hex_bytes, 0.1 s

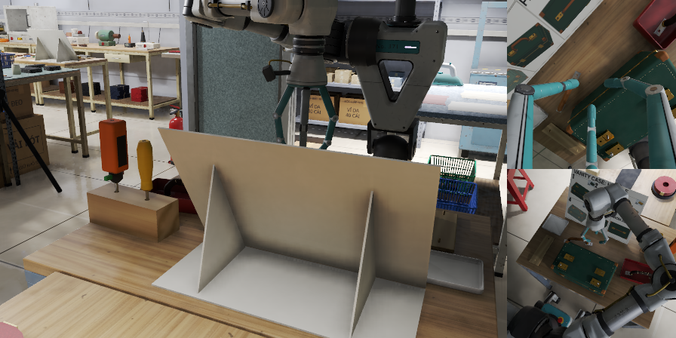R 103 279 895, 0 100 0, 13 0 99, 50, tips 0 -32 200, 27 16 199, -27 16 200. Camera 1222, 0 32 95, 100 -1 0

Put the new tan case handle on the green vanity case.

73F7C082C8137FC7E3B64800800800800800800800800800
